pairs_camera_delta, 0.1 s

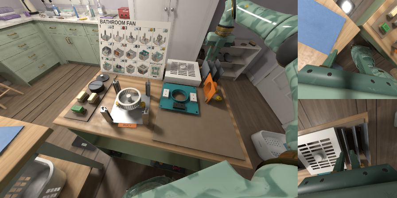R 344 -229 559, 0 64 76, 98 17 -14, 18. L -468 61 200, 0 64 77, 96 -22 18, 60. Base. Head -17 50. Camera 1264, 0 -64 -77

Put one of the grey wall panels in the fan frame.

R: position x=+1 y=+2 z=+3 | L: position x=+0 y=+0 z=+0 | base forward=+0 left=+0 turn_left=+0.0
